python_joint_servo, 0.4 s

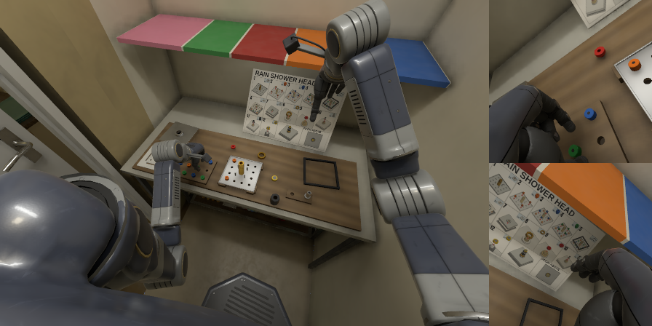R joints -8 76 -36 71 19 -106 40, 592 17 372, 0 0 -100, 100 0 0, 96, tips 15 -12 123, 21 106 124, 4 106 125, -13 107 122, -28 104 102. L joints 47 10 -18 100 14 -73 -16, 462 378 72, 2 0 -100, -98 -20 -2, 19, tips 15 -23 125, 15 -70 126, 6 -43 74, -10 -40 66, -21 -39 59. Torso joints 656. Camera 103 30 689, 56 24 -80, 39 -92 0
right.servo_j([-0.131, 1.334, -0.623, 1.242, 0.325, -1.859, 0.691])
right.gripper.move(0.096)
right.move_thumb(0.015, -0.012, 0.123)
right.move_index(0.021, 0.106, 0.124)
right.move_middle(0.004, 0.106, 0.125)
right.move_ring(-0.013, 0.107, 0.122)
right.move_little(-0.028, 0.104, 0.102)
left.servo_j([0.821, 0.176, -0.308, 1.751, 0.249, -1.279, -0.286])
left.gripper.move(0.019)
left.move_thumb(0.015, -0.023, 0.125)
left.move_index(0.015, -0.070, 0.126)
left.move_middle(0.006, -0.043, 0.074)
left.move_ring(-0.010, -0.040, 0.066)
left.move_little(-0.021, -0.039, 0.059)
torso.move(0.656)

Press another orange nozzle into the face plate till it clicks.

right.servo_j([-0.130, 1.333, -0.622, 1.243, 0.326, -1.860, 0.691])
left.servo_j([0.896, 0.308, -0.243, 1.573, 0.367, -1.290, -0.464])
left.gripper.move(0.018)
left.move_thumb(0.015, -0.023, 0.124)
left.move_middle(0.006, -0.044, 0.074)
left.move_little(-0.021, -0.039, 0.060)
